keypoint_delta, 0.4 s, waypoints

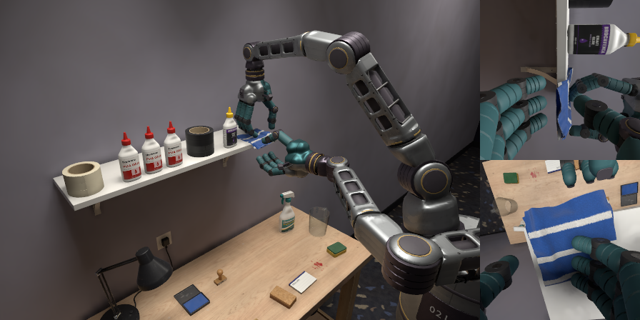R 76 500 1436, 5 100 3, -86 6 -51, 91, tips 0 -87 232, 37 32 235, 0 32 234, -37 32 234. L 115 540 1275, -66 8 74, -5 -100 6, 45, tips 0 38 232, 37 -36 235, 0 -36 235, -37 -35 234. Camera 2103, 0 42 91, 100 1 0

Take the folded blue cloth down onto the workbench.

R505502494504499504497500499t500500500i500501500m500501500r500501500 L539509540501505500501496501t500500500i500500500m500500500r500500500
